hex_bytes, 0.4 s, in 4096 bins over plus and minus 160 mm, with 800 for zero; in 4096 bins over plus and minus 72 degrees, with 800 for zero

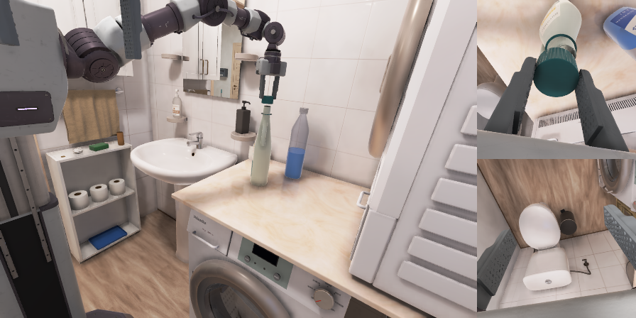R -171 -24 262, 0 100 0, 58 0 81, 104. L 122 74 900, -1 100 -1, 94 1 33, 44. Camera 1332, 3 35 93, 100 -7 0

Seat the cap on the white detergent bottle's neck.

8078077FE80080080000086685780285F768802B62
